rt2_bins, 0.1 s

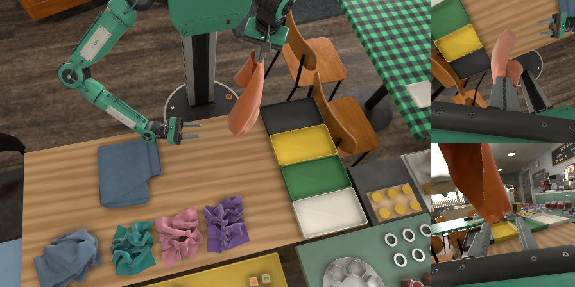R 489 -142 192, 30 93 21, 95 -31 0, 42. L 493 59 597, 0 0 -100, -56 -83 0, 2. Base. Camera 1034 -239 1293, -39 13 -91, 25 97 3

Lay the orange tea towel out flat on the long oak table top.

0 129 131 127 129 128 127 157 128 128 128 128 128 140 248 128 128 128
